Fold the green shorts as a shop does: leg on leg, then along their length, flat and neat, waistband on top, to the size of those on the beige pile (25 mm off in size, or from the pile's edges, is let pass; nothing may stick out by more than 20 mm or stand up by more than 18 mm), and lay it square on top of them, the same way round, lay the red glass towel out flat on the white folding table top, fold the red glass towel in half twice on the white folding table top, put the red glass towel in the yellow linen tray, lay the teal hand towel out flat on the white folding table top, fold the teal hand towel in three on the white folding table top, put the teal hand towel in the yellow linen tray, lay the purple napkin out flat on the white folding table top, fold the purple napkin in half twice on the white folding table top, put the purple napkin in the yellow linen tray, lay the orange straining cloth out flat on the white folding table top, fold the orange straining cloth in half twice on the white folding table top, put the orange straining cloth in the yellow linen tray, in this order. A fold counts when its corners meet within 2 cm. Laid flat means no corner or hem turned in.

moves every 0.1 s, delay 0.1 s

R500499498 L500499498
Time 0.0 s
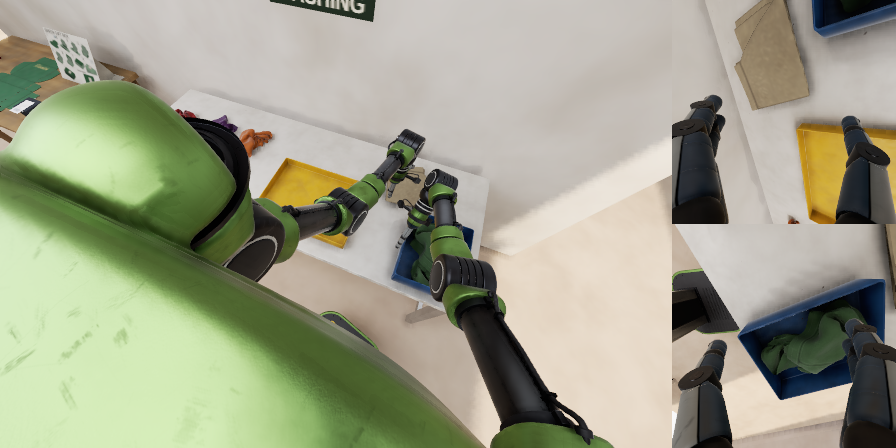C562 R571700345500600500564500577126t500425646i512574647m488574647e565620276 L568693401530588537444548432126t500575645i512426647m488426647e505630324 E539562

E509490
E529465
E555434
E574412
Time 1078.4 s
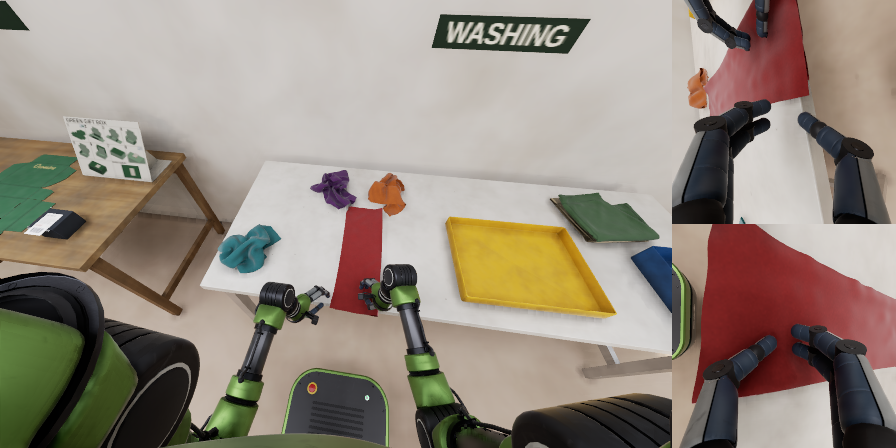C552 R524712331465582546496450586016t500483646i512516646m488516647e555661235 L485708322561564548468574442030t500525645i512477646m488477647e440657221 E508552

R500502492 L498509491517507496500t500503500i500496500m500496500
R499502492 L500513493517507496500t500502500i500497500
R499502492 L501515494517506497500t500503500i500497500m500497500
R499502493 L501515496514505497500
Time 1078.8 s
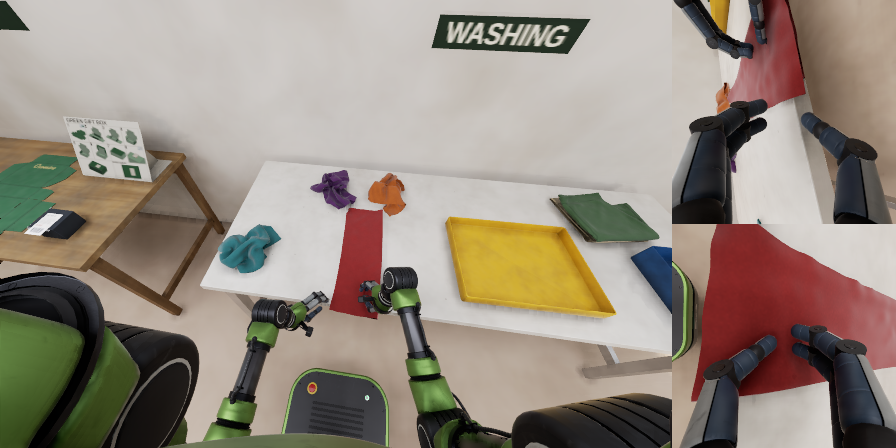C552 R524712329465582546496450586016t500483646i512516646m488516647e555661233 L484710319568551553467586461038t500528645i512473647m488473647e440653212 E508552

R499502494 L501512497511504498500
hold
hold
hold
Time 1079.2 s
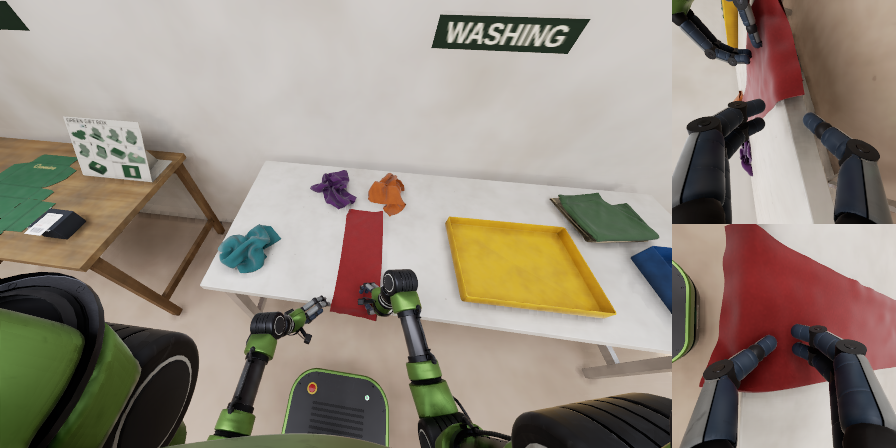C552 R524712327465582546496450586016t500483646i512516646m488516647e555661232 L485714318572541556467591475041t500530645i512471647m488471647e441652209 E508552

Rt500492502
Rt500492501
L500500500
Lt500501500i500499500m500499500
L501502500
L503504500t500502500i500497500m500497500
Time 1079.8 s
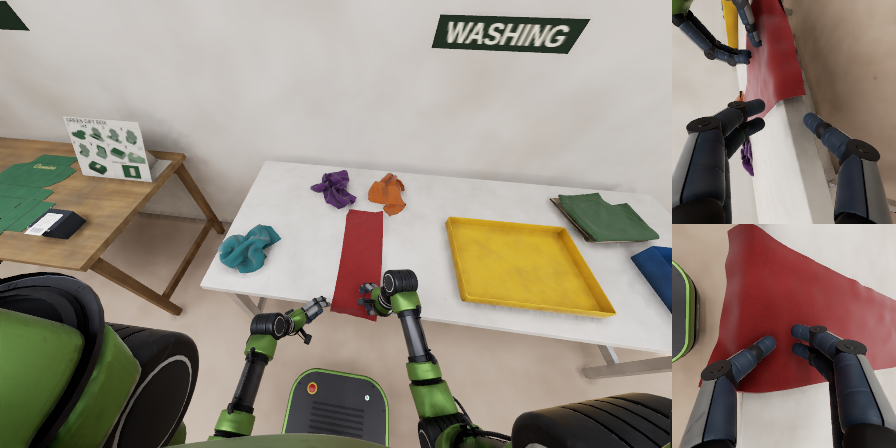C552 R524712327465582546496450586017t500482645i512516646m488516647e555661232 L485715318572541556467591475042t500531645i512471647m488471647e441652209 E508552

L506506500i500498500
L508507501t500503500i500496500m500496500
L509507501t500503500
L510507501t500503500
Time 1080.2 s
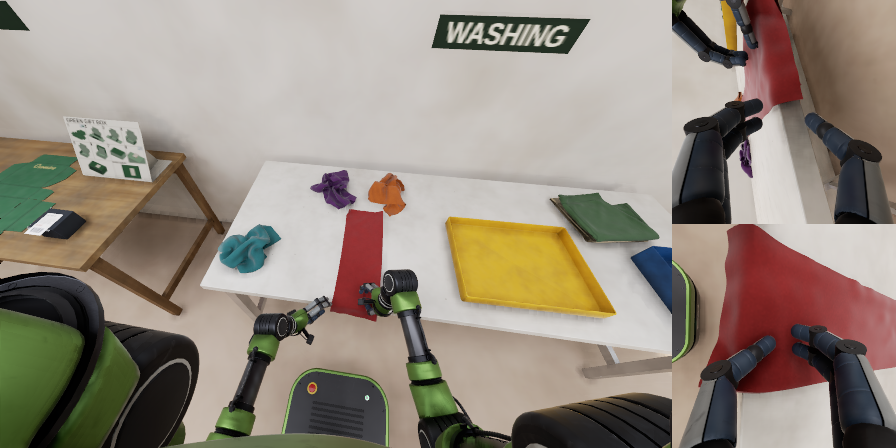C552 R524712327465582546496450586017t500482645i512516646m488516647e555661232 L487717319572541556467591475047t500533645i512468647m488468647e439652210 E508552

L511505501
Rt500494503 L512503502i500499500
L513501502
L513501501t500499500i500501500
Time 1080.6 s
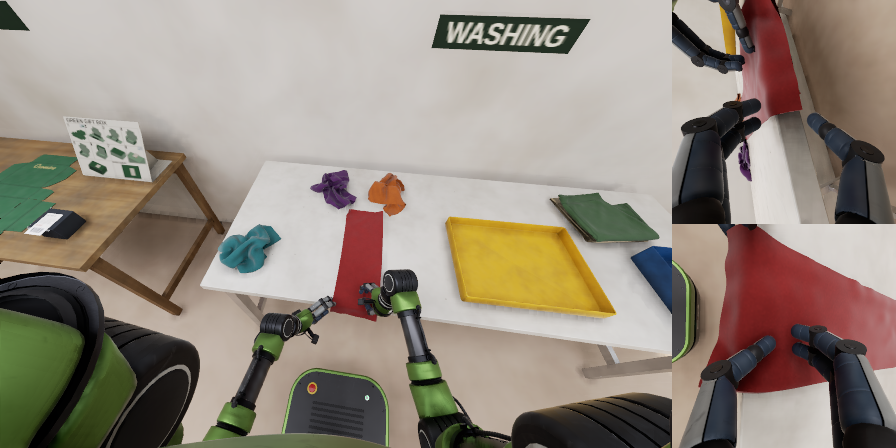C552 R524712327465582546496450586016t500482645i512516646m488516647e555661232 L491719319572541556467591475051t500535645i512467647m488467647e437653212 E508552

L511500501i500501500
L509498501t500499500i500501500m500501500
L506494500t500496499i500503499m500504499
L503490499t500497500i500503500m500503500
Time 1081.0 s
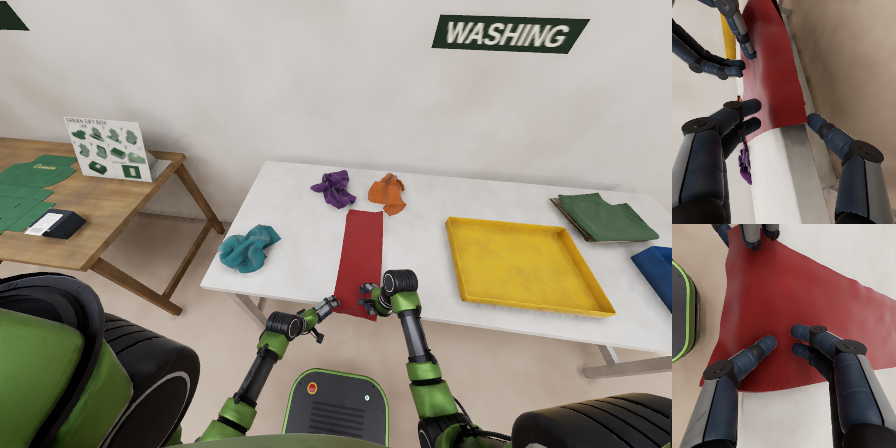C552 R524711327465582546496450587016t500483646i512516646m488516647e555661232 L494718320572541556467591475050t500534645i512467647m488467647e434654215 E508552

L500488499t500496500m500503500
L499487499i500502500m500503500
Rt500494501 L499487499m500502500
L499487498t500494499i500505499m500505499
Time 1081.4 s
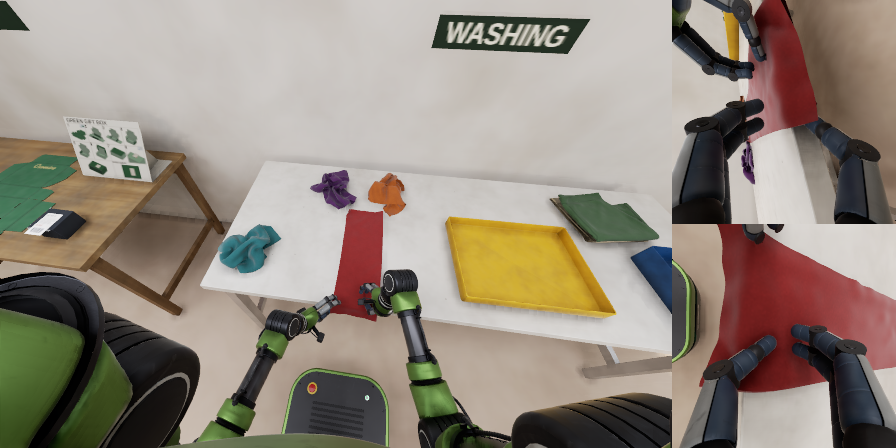C552 R524711327465582546496450587016t500483646i512516646m488516647e555661232 L495714320572541556467591475042t500530645i512470646m488471647e434653214 E508552

L499489498t500496500i500504500m500504500
L499492499t500499500i500501500m500501500
L499495500t500495499i500504500m500504499
Lt500499500i500500501m500501500
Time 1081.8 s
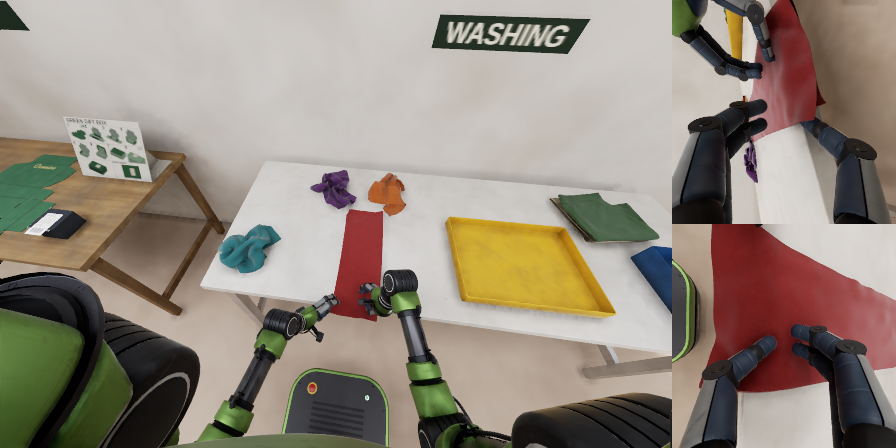C552 R524712327465582546496450587016t500483645i512516646m488516647e555661232 L494711319572541556467591475036t500527645i512473646m488474646e433653212 E508552

Lt500494498i500504499m500505499
Lt500502501i500500501m500499501
hold
Li500499501m500498501
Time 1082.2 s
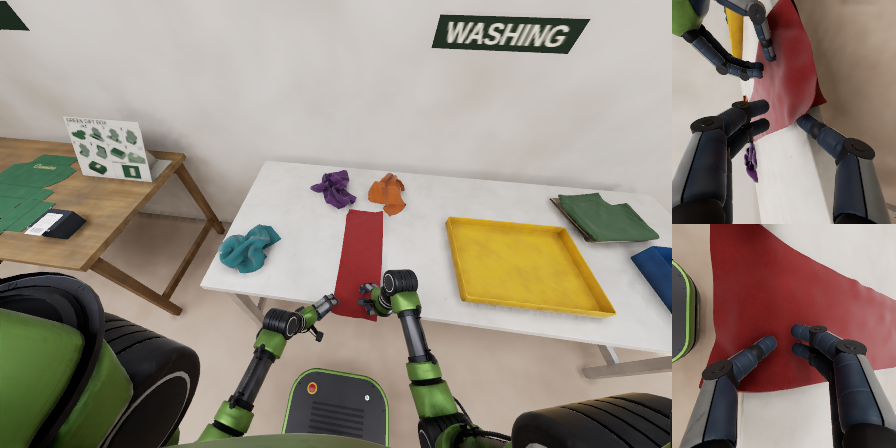C552 R524712327465582546496450587016t500483645i512516646m488516647e555661232 L494711319572541556467591475031t500524644i512475646m488476646e434653212 E508552

hold
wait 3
L502500499
L503499499t500499500i500501500m500501500
L505499498
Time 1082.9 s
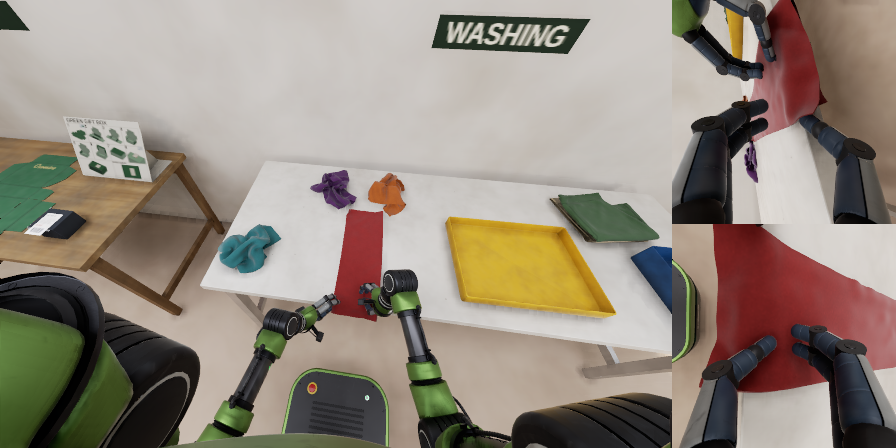C552 R524712327465582546496450587016t500483645i512516646m488516647e555661232 L494711319572541556467591475034t500526645i512475647m488475647e433653212 E508552

L506499498
L507499498t500496499i500504499m500503499
L507499498t500499500i500501500m500501500
L506499499500499499500i500501500
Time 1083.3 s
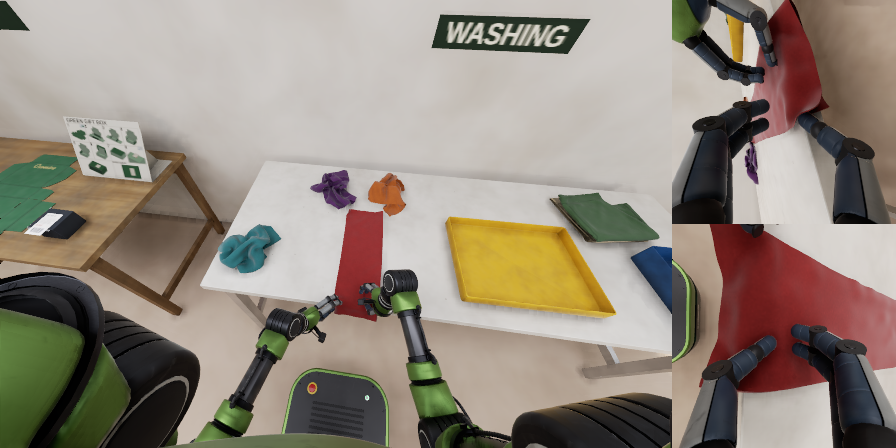C552 R524712327465582546496450587016t500483645i512516646m488516647e555661232 L497710319572541556467591475030t500524645i512477647m488477646e432653213 E508552

L505499499
hold
hold
hold
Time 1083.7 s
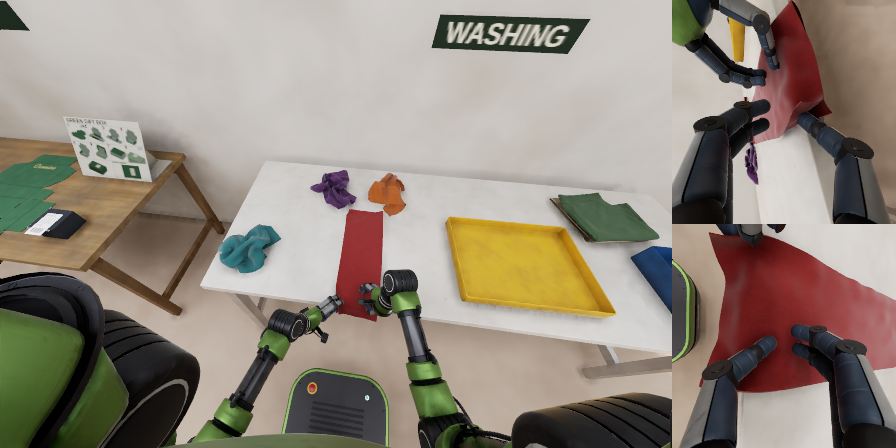C552 R524712327465582546496450587016t500483645i512516646m488516647e555661232 L498710318572540556468592475030t500524645i512477647m488477647e431653214 E508552

hold
L501499500499501502500
L503499500497502505500
L504498501495503508500
L504499502494504510500
L503499502493505512500
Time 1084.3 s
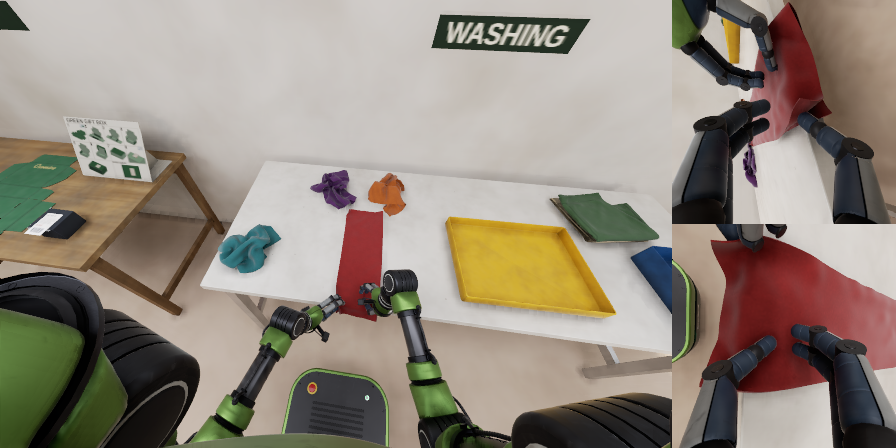C552 R524712327465582546496450587016t500483645i512516646m488516647e555661232 L499710319571545554464589473030t500524645i512477647m488477647e430654216 E508552

L503499502492505512500t500499500i500501500m500501500
Rt500494502 L502499501492505512500
L502500501492505512500t500496500i500504500m500504500
L501501500493505511500t500495500i500505500m500505500
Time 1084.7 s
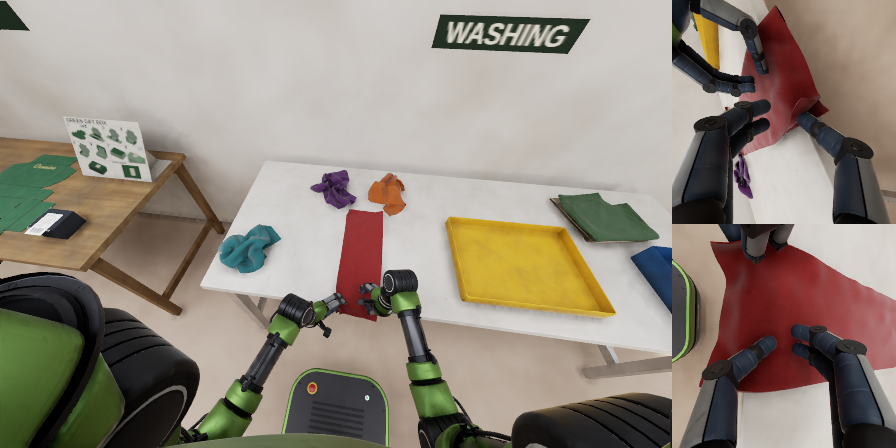C552 R524712327465582546496450587016t500483645i512516646m488516647e555661232 L500710319567559545450580468029t500523645i512477647m488477647e432656223 E508552

L499502499494504508500t500498500i500502500m500502500
L497504497t500494498i500505498m500505498
L495506497t500495500i500505500m500505500
L495506497500500501500t500496500
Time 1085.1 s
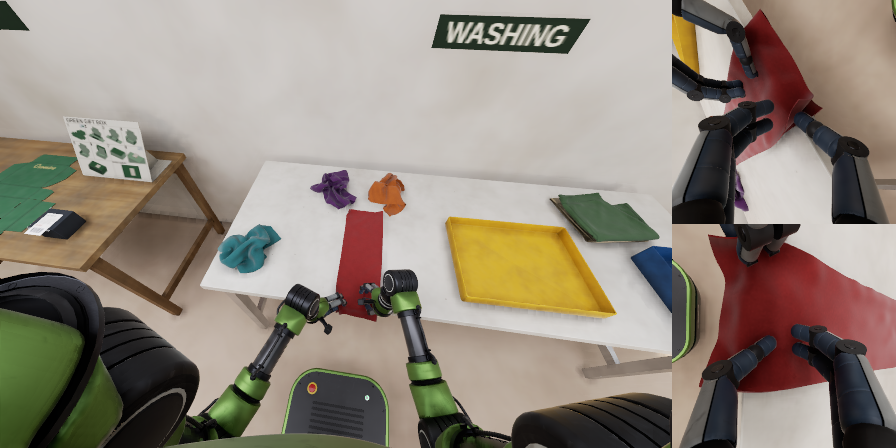C552 R524712327465582545496450587016t500483645i512516646m488516647e555661231 L499711319562569537441572465021t500519645i512481646m488481646e434658228 E508552

L496505497t500498501
Lt500496500i500504500m500504500
L499501499t500496500i500505500m500505500
Lt500496500i500505500m500505500
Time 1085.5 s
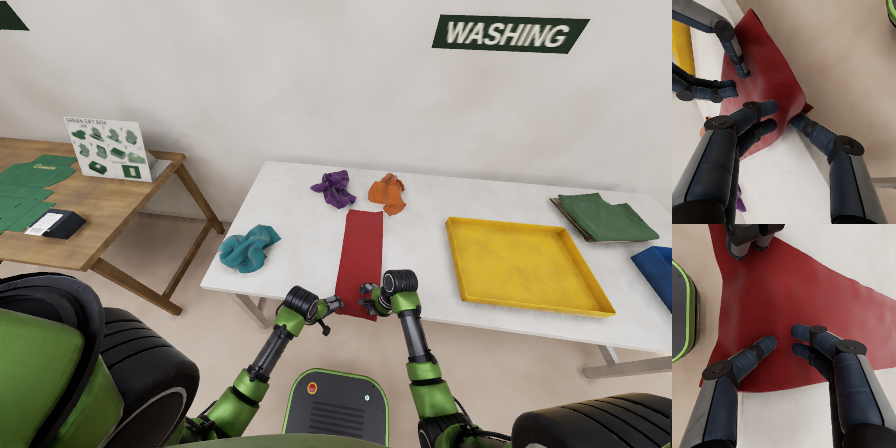C552 R524712327465582546496450587016t500483645i512516646m488516647e555661232 L498713318562570537440572465012t500515645i512486647m488486647e434658227 E508552

Lt500496500i500505500m500505500
Lt500496500i500505500m500505500
Lt500496500i500505500m500505500
Lt500496500i500505500m500505500
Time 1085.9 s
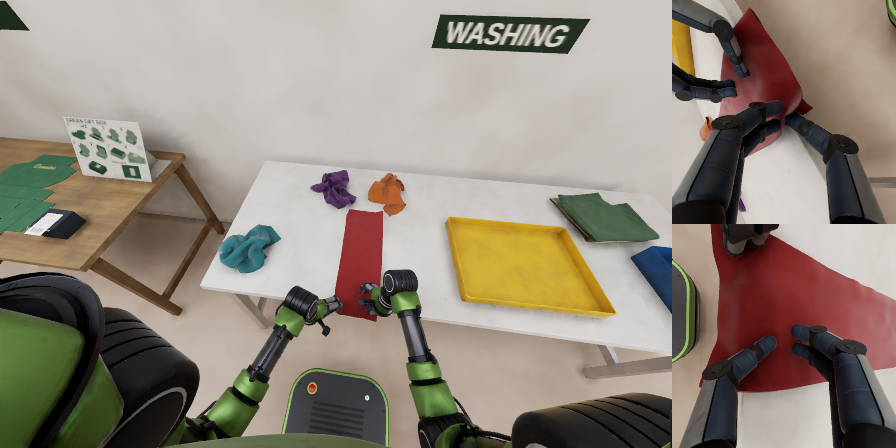C552 R524712327465582545496450587016t500483645i512516646m488516647e555661232 L498713318561570537440572465001t500510645i512491647m488491647e434658227 E508552

Lt500496500i500505500m500505500
Lt500495500i500506500m500505500
Lm500506500
Lt500497499i500504499m500503499
Lt500491496i500509496m500508496
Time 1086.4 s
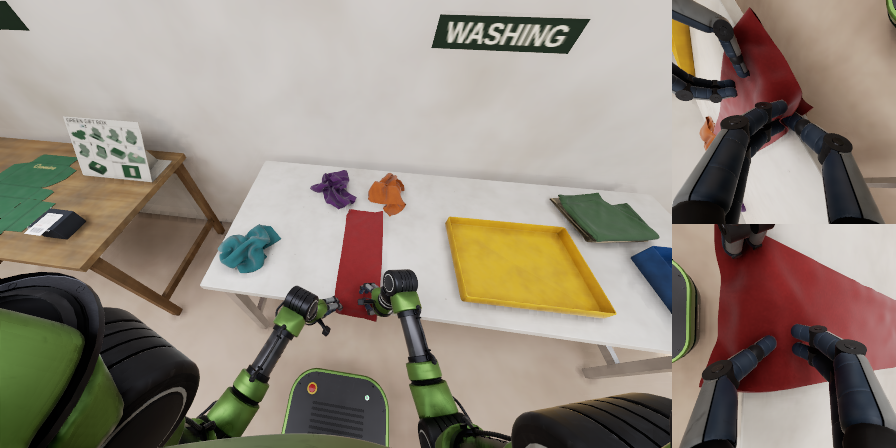C552 R524712327465582545496450587016t500483645i512516646m488516647e555661232 L498713318561570537440572465000t500507647i512496648m488496647e434658227 E508552

Lt500485493i500513494m500512494
Lt500483492i500514493m500513494
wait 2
L501500500499502499500
L502500500499504498500
L503500501498506497500
L505499501498508496500
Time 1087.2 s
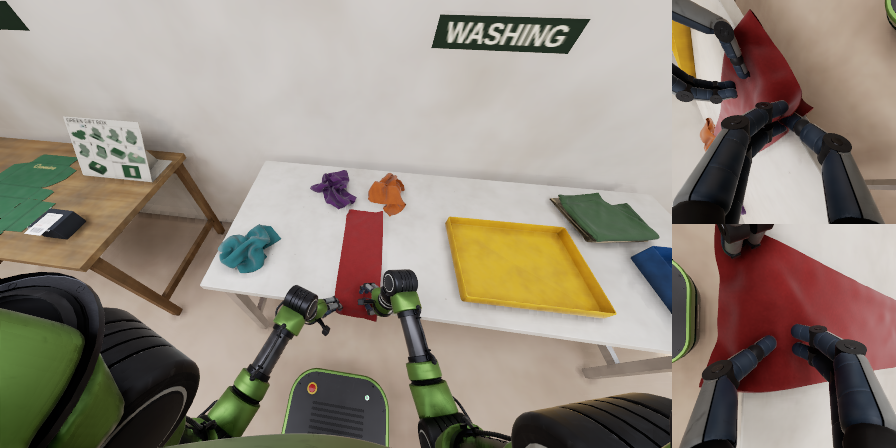C552 R524712327465582546496450587016t500483645i512516646m488516647e555661232 L498713318563569535440572466000t500506646i512496648m488498647e435658227 E508552

L506499501497509495500
L506500500497509495500
L505500500498508496500
L503499501499506497500
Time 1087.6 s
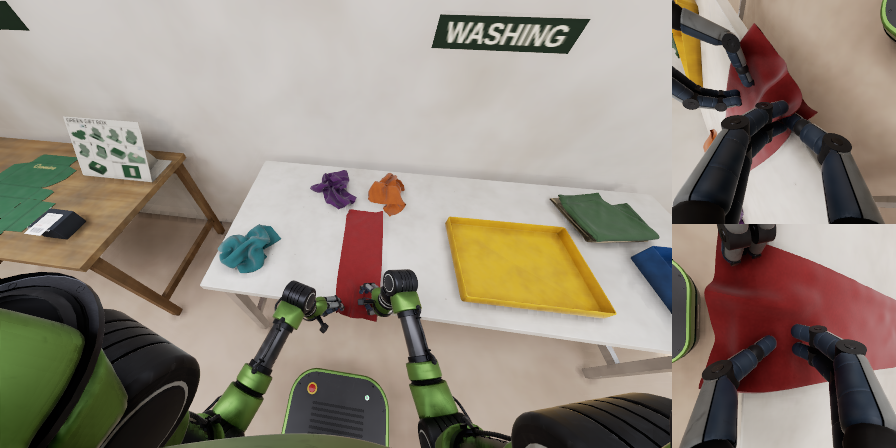C552 R524712327465582545496450587016t500483645i512516646m488516647e555661232 L500713318570567527441574469000t500506646i512496648m488498647e437659230 E508552

L502499500499504498500
hold
hold
hold
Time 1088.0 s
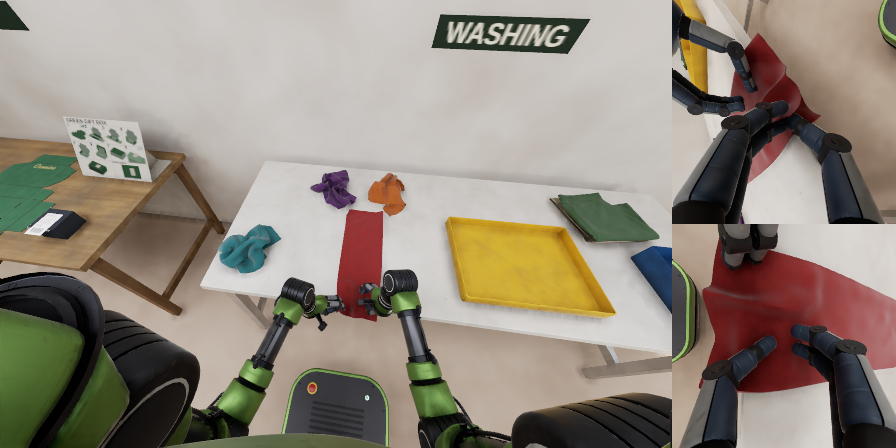C552 R524712327465582545496450587016t500483645i512516646m488516647e555661232 L501713318573565521441576472000t500506646i512496648m488498647e438659231 E508552

L500501500
hold
L500502499
L500502499
L500503499
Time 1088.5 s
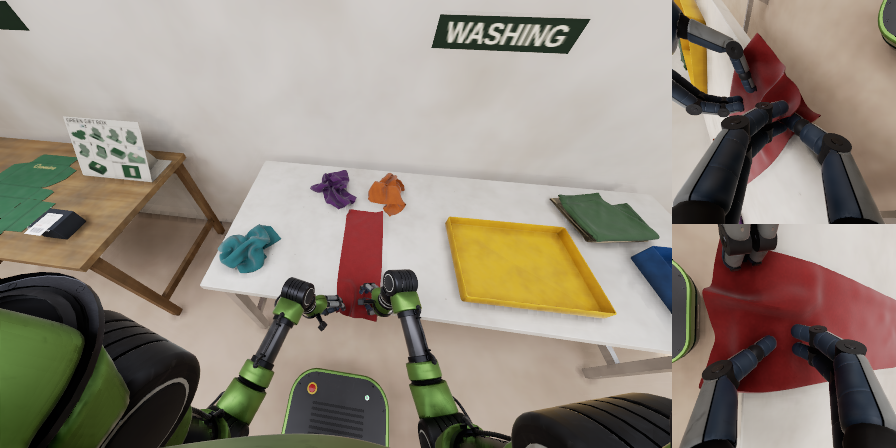C552 R524712327465582545496450587016t500483645i512516646m488516647e555661232 L501713318573565521441576472000t500506646i512496648m488498647e438659231 E508552

hold
L500502499
L500502499
hold
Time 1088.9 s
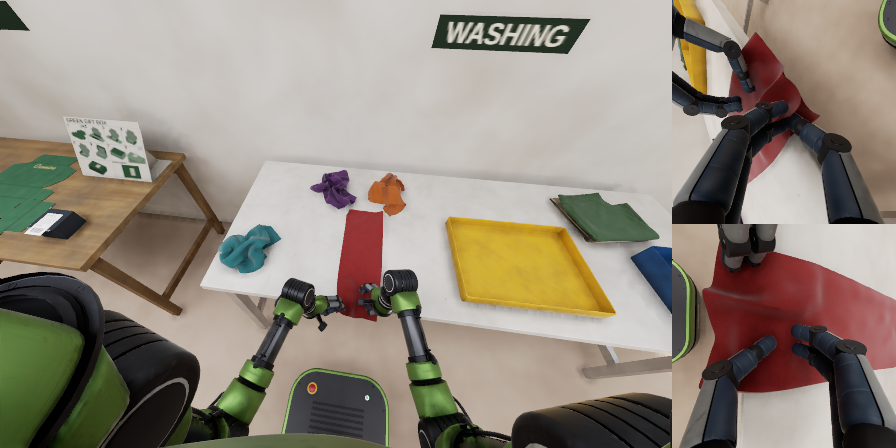C552 R524712327465582546496450587016t500483645i512516646m488516647e555661232 L501714318573565522441576472000t500506646i512496648m488498647e438659231 E508552

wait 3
R500500499 L500502499
R500499499 L500503499
hold
hold
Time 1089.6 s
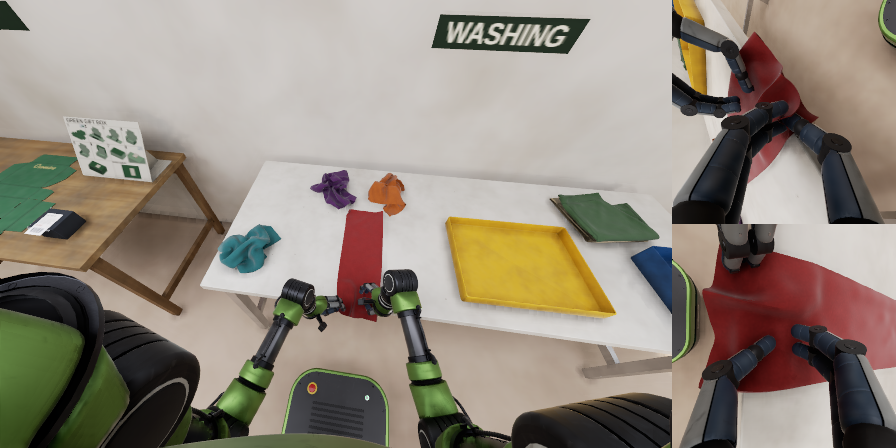C552 R524711327465582546496450587017t500482646i512516646m488516647e555661232 L501715318573565522441576472000t500506646i512496648m488498647e438659231 E508552

hold
R501500499t500497501
R502499499
R503499499
R504500499t500498501
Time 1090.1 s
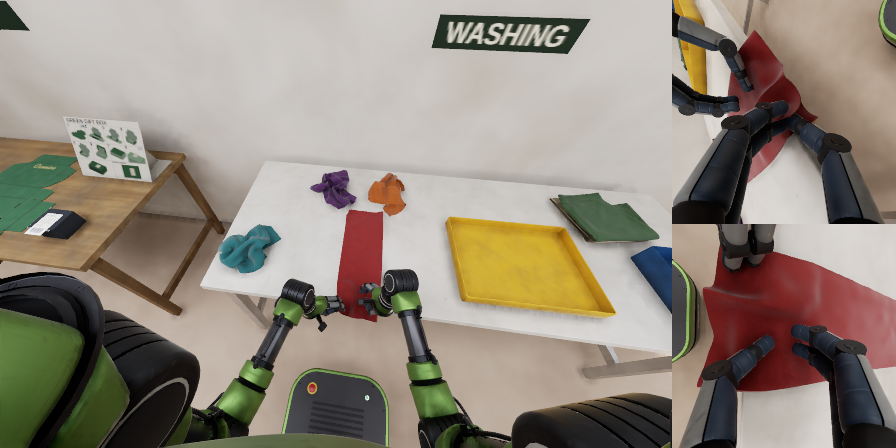C552 R524711327465582546496450587018t500480647i512516646m488516647e555661231 L501715318573565522441576472000t500506646i512496648m488498647e438659231 E508552

R505500499t500499500
R506500498
R505500498t500500499
R505500499
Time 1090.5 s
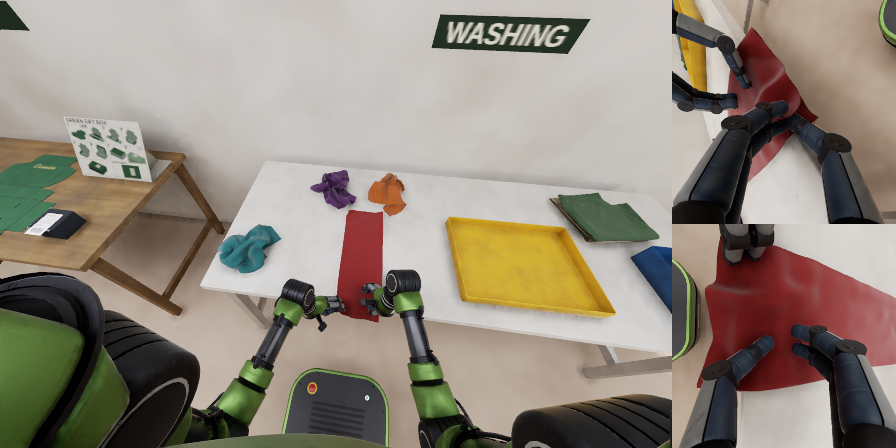C552 R526711327465582545496450587018t500480646i512516646m488516647e555661231 L501715318573565522441576472000t500506646i512496648m488498647e438659231 E508552

R505500499t500501500
R505500499t500501500
R505500499t500502500
R505500499
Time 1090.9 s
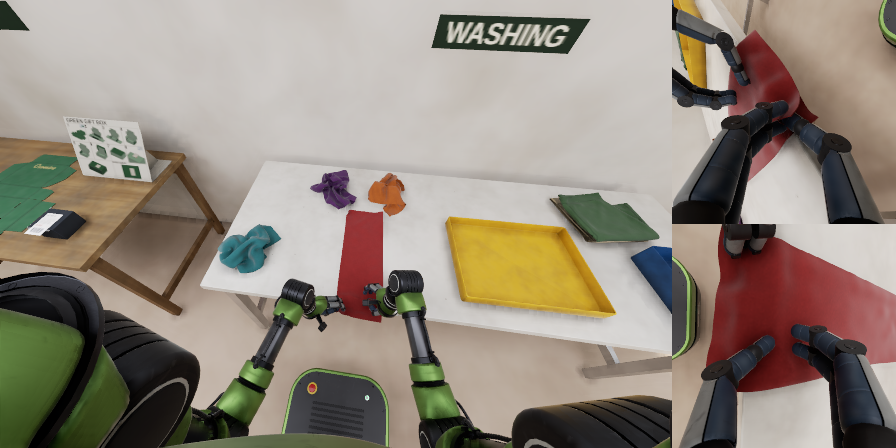C552 R528711326465582545496450587017t500481646i512516646m488516647e555661230 L501715318573565522441576472000t500506646i512496648m488498647e438659231 E508552

R504500499
R503499499
hold
hold
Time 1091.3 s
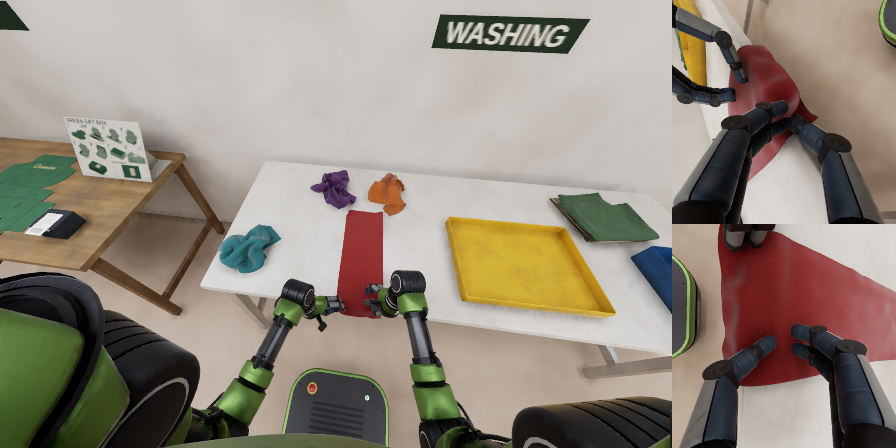C552 R529711326465582545496450587016t500483646i512516646m488516647e555661230 L501715318573565522441576472000t500506646i512496648m488498647e438659231 E508552

R500500500
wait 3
R500500499 L499501499
R500501499 L499499499
R500502499 L499498498
hold
R500502499 L500498499
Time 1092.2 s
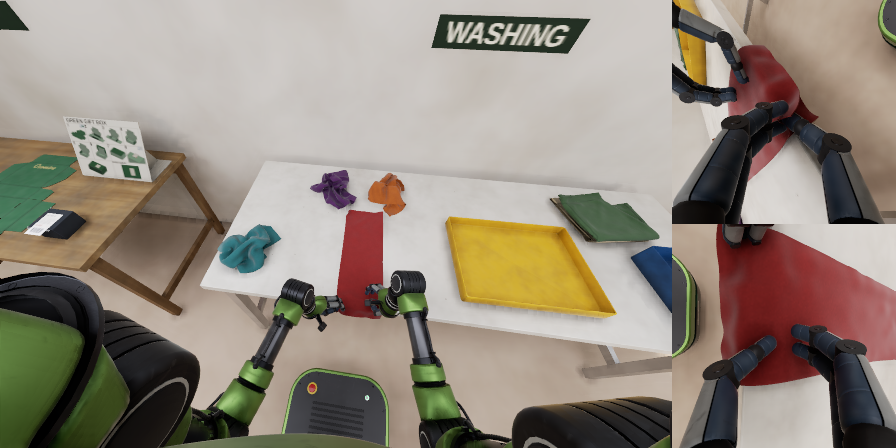C552 R529711326465582546496450587016t500483646i512516646m488516647e555661230 L501714318573565522441576472000t500506646i512496648m488498647e438659231 E508552

L500499499
Rt500499500
hold
Rt500498500
R500500500
Rt500497501
L501498500t500490494i500509495m500507496
L503496501t500496497i500503497m500501498
